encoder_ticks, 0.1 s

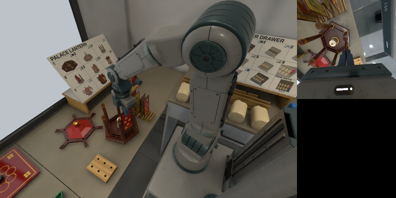R joints 101 -12 97 129 16 51 92, 400 15 1016, 0 1 -100, -96 28 1, 3. Torso joints 513. Base. Camera 101 339 1525, 34 -63 -70, -87 -49 1
3202,1911,3155,3515,2228,2627,3095,3,513,0,0,2048

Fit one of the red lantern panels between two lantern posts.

3250,1891,3197,3528,2258,2604,3064,0,513,0,0,2048
